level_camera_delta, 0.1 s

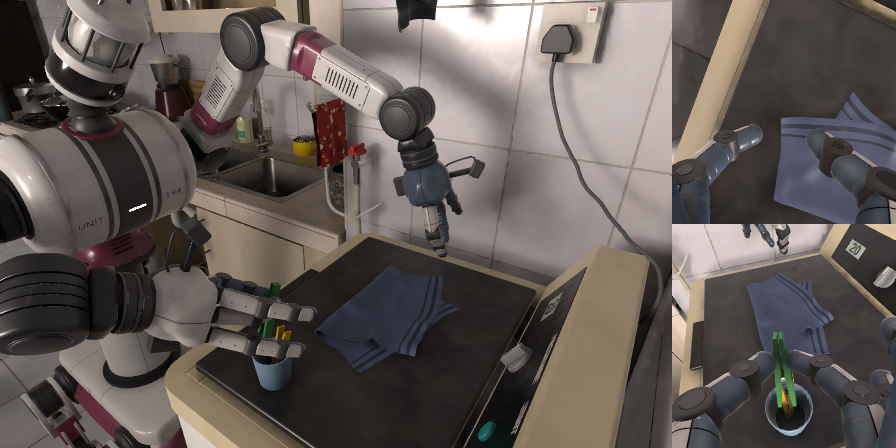R -98 324 429, 71 42 56, 62 0 -79, 6, tips 0 -15 144, 23 78 145, 0 9 146, -23 78 145. L 178 376 659, 30 95 -10, -31 0 -95, 33, tips 0 27 145, 23 -100 131, 0 -24 147, -23 -100 131. Camera 459, -1 46 89, 100 3 0

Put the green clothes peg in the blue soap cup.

R500507500500500500494t500507497i500500500m500489495r500500500 L500500500500500500501t500500500i500497497m500500500r500497497
